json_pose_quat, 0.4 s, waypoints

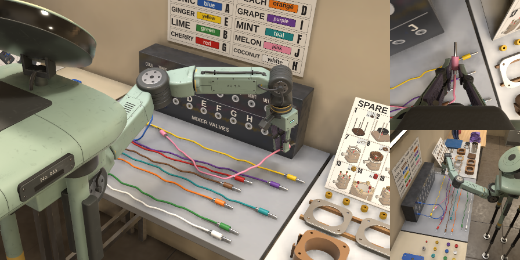R 789 -322 119, 22 -9 -97, -37 -93 0, 14. Base. Camera -423 -712 923, 73 43 -52, 53 -85 4
{"arm": {"position": [0.789, -0.322, 0.119], "rotation": [0.022, 0.975, -0.187, 0.116], "gripper": 0.014}, "base": [0.000, 0.000, 0.000]}

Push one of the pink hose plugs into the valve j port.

{"arm": {"position": [0.823, -0.281, 0.112], "rotation": [0.003, 0.991, -0.043, 0.123], "gripper": 0.000}, "base": [0.001, 0.000, 0.000]}
